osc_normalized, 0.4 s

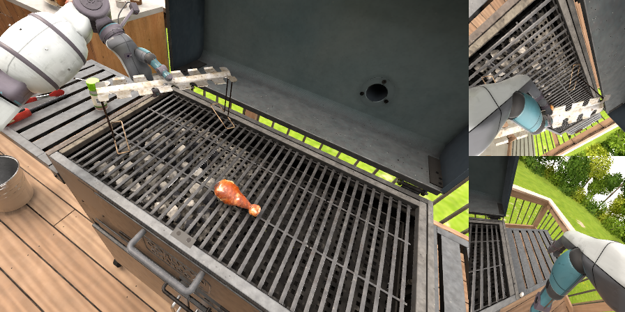R 755 80 403, 0 0 -100, 100 0 0, 119, tips 21 -13 152, 30 130 154, 6 130 155. L 369 820 302, 68 -73 -1, 0 -1 100, 0, tips 21 -47 152, 28 -67 154, 6 -68 154. Camera 366 212 652, 25 64 -73, 96 -24 12

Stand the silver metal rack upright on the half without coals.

[0.000, 0.000, 0.000, 0.000, 0.000, 0.000, -1.00, 0.000, 0.000, 0.000, 0.000, 0.000, 0.000, 0.000, 0.000, 0.000, 0.012, -0.008, 0.005, 0.000, 0.000, 0.000, 1.00, 0.000, 0.000, 0.000, 0.005, 0.010, -0.003, -0.002, 0.011, -0.006]
